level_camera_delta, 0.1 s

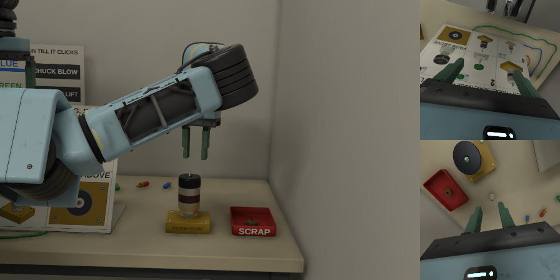R -28 235 1062, 0 100 0, -96 0 29, 36. L -444 93 944, 0 100 0, -100 0 0, 110. Base. Camera 1289, 1 18 98, 100 -4 0

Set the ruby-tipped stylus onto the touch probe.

R502520514500449500500 L500500500 B500500500
